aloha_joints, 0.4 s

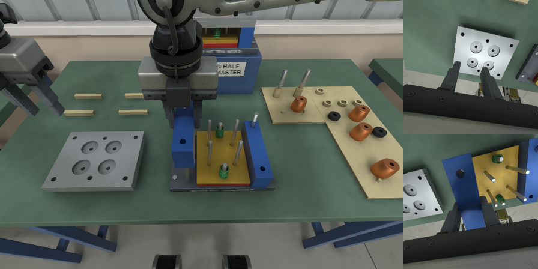R joints 108 9 -98 101 -73 82 88, 357 33 154, 0 0 -100, 1 -100 0, 36. L joints 131 68 -123 118 -75 88 45, 370 300 173, 0 0 -100, 0 -100 0, 39. Torso joints 382. Base. Head 0 52. Camera 116 0 420, 62 0 -79, 0 -100 0
[2.294, 1.181, -2.151, 2.056, -1.301, 1.542, 0.792, 0.36, 1.892, 0.165, -1.718, 1.763, -1.272, 1.428, 1.539, 0.32, 0.382, 0.000, 0.000, 0.000, 0.001, 0.907]

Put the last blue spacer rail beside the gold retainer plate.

[2.294, 1.182, -2.152, 2.057, -1.301, 1.542, 0.793, 0.36, 1.881, 0.164, -1.729, 1.770, -1.289, 1.415, 1.545, 0.23, 0.382, 0.000, 0.000, 0.000, 0.000, 0.906]
